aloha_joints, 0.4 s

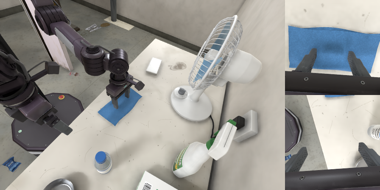R joints 81 36 -92 97 -73 -13 66, 511 -104 935, 16 13 -98, 98 -14 15, 110. L joints 31 -10 -13 61 51 -87 -41, 596 125 827, 8 -1 -100, -12 -99 0, 66. Torso joints 785. Camera 783 -170 1333, -19 58 -79, 87 47 13
[0.540, -0.178, -0.234, 1.057, 0.891, -1.511, -0.717, 0.60, 1.416, 0.634, -1.597, 1.697, -1.270, -0.221, 1.152, 1.00, 0.785]

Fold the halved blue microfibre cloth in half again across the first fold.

[0.531, -0.208, -0.171, 1.017, 0.843, -1.436, -0.710, 0.48, 1.416, 0.633, -1.597, 1.694, -1.269, -0.220, 1.151, 1.00, 0.785]
